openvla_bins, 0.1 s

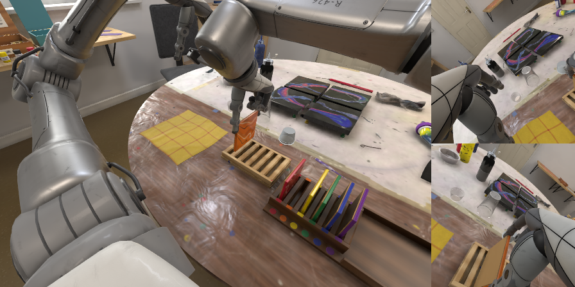R 81 -64 505, 0 75 66, 71 -46 53, 59, tips 10 -1 134, 17 99 135, 7 48 68, -11 47 60. L -45 -244 517, 0 76 65, -74 43 -51, 104, tips 9 10 133, 25 -112 135, 7 -113 135, -11 -113 131. Base. Head 48 40. Camera 415, 0 -76 -65

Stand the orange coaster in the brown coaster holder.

132 129 121 128 128 128 106 128 128 128 128 128 128 128 128 128 128 128 128 128 128 128 128 128 128 255 128 128 128 128 128 128 128 128 128 128 128 128 128 128 128 128 128
